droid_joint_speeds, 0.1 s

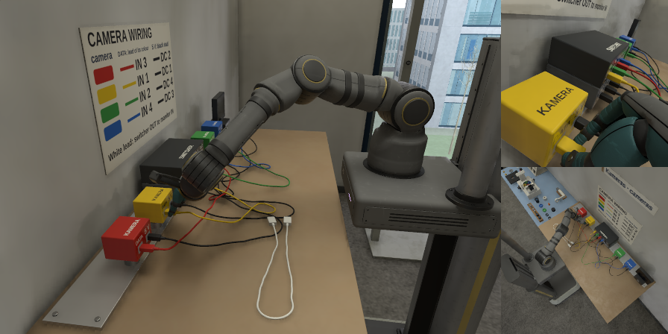R joints -13 69 38 65 92 -81 -15, 593 188 69, 48 0 -88, 9 -100 4, 5, tips 15 26 105, 13 50 106, 6 38 52. Torso joints 593. Base. Camera 312 860 495, 13 -90 -41, -99 -14 1

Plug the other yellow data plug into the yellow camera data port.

[0.00, 0.00, 0.00, 0.00, 0.00, 0.00, 0.00, 0.91, -0.003, -0.017, 0.003, -0.003, 0.017, 0.002, 0.000, 0.000, 0.000, 0.000, 0.000, 0.000, 0.00]
